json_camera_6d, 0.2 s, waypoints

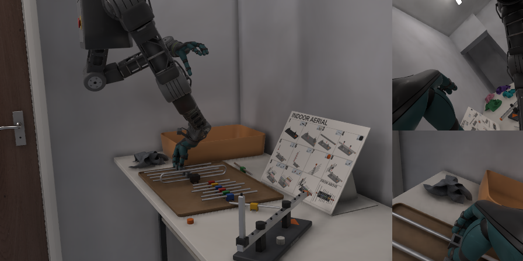R -76 149 2062, -21 97 11, -35 -17 92, 27, tips 15 26 124, 24 67 125, 6 68 125, -10 40 66. L -3 -272 1958, 45 79 -42, -39 59 70, 96, tips 15 12 123, 21 -106 124, 4 -106 125, -13 -107 122. Base. Camera 579, -4 -98 -20
{"right": {"position": [-0.076, 0.149, 2.062], "rotation": [-0.914, -0.152, -0.376, -0.349, -0.175, 0.921], "gripper": 0.027, "thumb": [0.015, 0.026, 0.124], "index": [0.024, 0.067, 0.125], "middle": [0.006, 0.068, 0.125], "ring": [-0.010, 0.040, 0.066]}, "left": {"position": [-0.003, -0.272, 1.958], "rotation": [-0.804, 0.151, -0.575, -0.392, 0.593, 0.703], "gripper": 0.096, "thumb": [0.015, 0.012, 0.123], "index": [0.021, -0.106, 0.124], "middle": [0.004, -0.106, 0.125], "ring": [-0.013, -0.107, 0.122]}, "base": [0.000, 0.000, 0.000]}

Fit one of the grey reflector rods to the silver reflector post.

{"right": {"position": [-0.076, 0.150, 2.062], "rotation": [-0.914, -0.152, -0.376, -0.349, -0.174, 0.921], "gripper": 0.018, "thumb": [0.015, 0.031, 0.124], "index": [0.024, 0.062, 0.125], "middle": [0.006, 0.064, 0.125], "ring": [-0.010, 0.040, 0.065]}, "left": {"position": [-0.003, -0.272, 1.958], "rotation": [-0.804, 0.151, -0.576, -0.392, 0.593, 0.703], "gripper": 0.096, "thumb": [0.015, 0.012, 0.123], "index": [0.021, -0.106, 0.124], "middle": [0.004, -0.106, 0.125], "ring": [-0.013, -0.107, 0.122]}, "base": [0.000, 0.000, 0.000]}
